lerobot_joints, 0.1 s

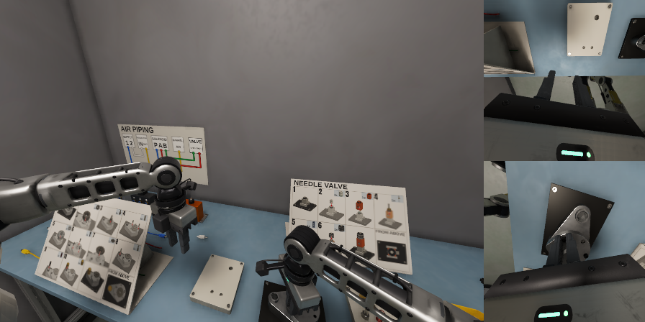R joints 67 0 -84 76 66 -89 -57, 423 68 70, 0 0 -100, 75 66 0, 9. L joints 104 86 -101 124 93 -92 38, 328 357 213, 0 0 -100, 0 -100 0, 35. Torso joints 469. Base. Camera 121 46 564, 82 47 -33, 49 -87 0
{"right_j1.pos": 67.1, "right_j2.pos": 0.5, "right_j3.pos": -84.0, "right_j4.pos": 75.6, "right_j5.pos": 66.4, "right_j6.pos": -89.4, "right_j7.pos": -57.3, "right_grip.pos": 8, "left_j1.pos": 104.2, "left_j2.pos": 86.4, "left_j3.pos": -100.6, "left_j4.pos": 124.1, "left_j5.pos": 92.9, "left_j6.pos": -92.3, "left_j7.pos": 37.7, "left_grip.pos": 32, "t1.pos": 468.6, "forward.pos": 0.0, "left.pos": 0.0, "turn_left.pos": 0.0}

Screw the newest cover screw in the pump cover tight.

{"right_j1.pos": 64.7, "right_j2.pos": -0.1, "right_j3.pos": -80.5, "right_j4.pos": 75.1, "right_j5.pos": 63.4, "right_j6.pos": -92.1, "right_j7.pos": -30.7, "right_grip.pos": 0, "left_j1.pos": 104.2, "left_j2.pos": 86.4, "left_j3.pos": -100.6, "left_j4.pos": 124.2, "left_j5.pos": 92.9, "left_j6.pos": -92.2, "left_j7.pos": 37.7, "left_grip.pos": 32, "t1.pos": 468.7, "forward.pos": 0.1, "left.pos": 0.0, "turn_left.pos": 0.0}
